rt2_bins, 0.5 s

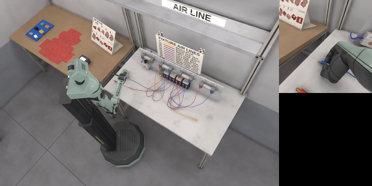R 153 548 -2, -38 22 -90, 50 87 0, 2, tips 23 40 128, 25 68 130, 8 54 78, -13 50 69. Base. Camera 609 -826 1925, -12 50 -86, 99 -2 -15

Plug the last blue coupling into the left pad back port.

0 128 128 140 128 128 128 255 129 127 129 128 129 129 128 128 126 128 130 126 128 128 128
